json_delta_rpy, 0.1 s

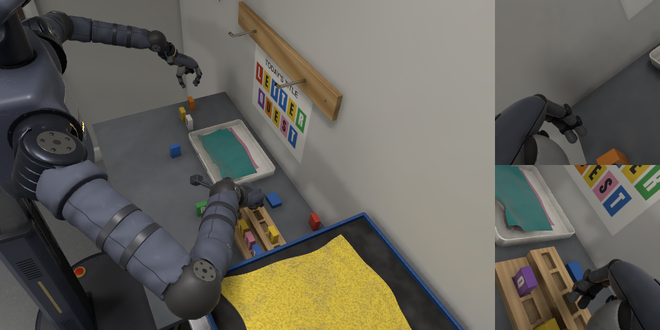R 477 -173 115, 5 1 -100, 82 57 5, 31, tips 15 23 124, 24 70 125, 6 70 125, -10 40 66, -21 39 59. L 522 475 121, 0 0 -100, -100 -5 0, 32, tips 15 -23 124, 24 -71 125, 6 -71 126, -10 -40 66, -21 -39 59. Base. Camera 179 -794 1011, 30 63 -72, 92 -40 4

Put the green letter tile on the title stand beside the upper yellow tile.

{"right": {"position": {"x": -5.2, "y": 6.9, "z": 0.0}, "rotation": {"roll": -0.5, "pitch": -0.6, "yaw": 3.3}}, "left": {"grip": 0.33}}
